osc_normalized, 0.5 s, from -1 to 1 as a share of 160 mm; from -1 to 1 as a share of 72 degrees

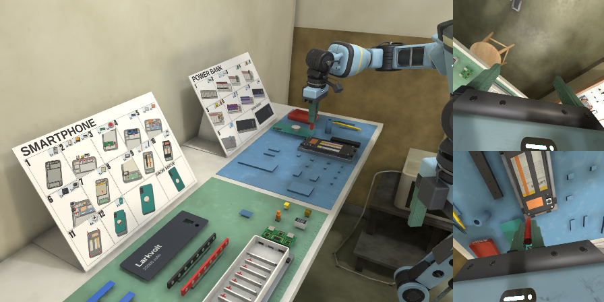R 436 -380 921, 0 0 -100, 44 90 0, 11. L 290 389 1041, 0 0 -100, -25 97 0, 110. Base. Camera 530 855 1418, 16 -87 -46, -98 -17 0

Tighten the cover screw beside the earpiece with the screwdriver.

[0.002, 0.003, -0.001, -0.001, 0.003, 0.483, 0.88, 0.000, 0.000, 0.000, 0.000, 0.000, 0.000, -1.00, 0.000, 0.000, 0.000]
